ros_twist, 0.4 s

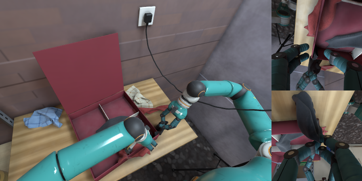R 408 -13 858, -10 51 -85, -99 -14 3, 0, tips 0 0 143, 12 6 149, -12 -8 142. L 389 91 847, 7 -38 -92, 96 28 -5, 32, tips 0 25 145, 12 -24 147, -12 -24 147. Base. Camera 224 278 1447, 56 -34 -75, -43 -90 8

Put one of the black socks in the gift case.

right_twist: {linear: {x: 0.000, y: 0.000, z: 0.000}, angular: {x: 0.00, y: 0.00, z: 0.00}}
right_gripper: {position: 0.000}
right_thumb: {thumb_x: 0.000, thumb_y: 0.000, thumb_z: 0.000}
right_index: {index_x: 0.000, index_y: 0.000, index_z: 0.000}
right_middle: {middle_x: 0.000, middle_y: 0.000, middle_z: 0.000}
left_twist: {linear: {x: -0.018, y: 0.008, z: -0.010}, angular: {x: -0.01, y: -0.12, z: -0.29}}
left_gripper: {position: 0.032}
left_thumb: {thumb_x: 0.000, thumb_y: 0.000, thumb_z: 0.000}
left_index: {index_x: 0.000, index_y: 0.000, index_z: 0.000}
left_middle: {middle_x: 0.000, middle_y: 0.000, middle_z: 0.000}
cmd_vel: {linear: {x: 0.000, y: 0.000}, angular: {z: 0.000}}
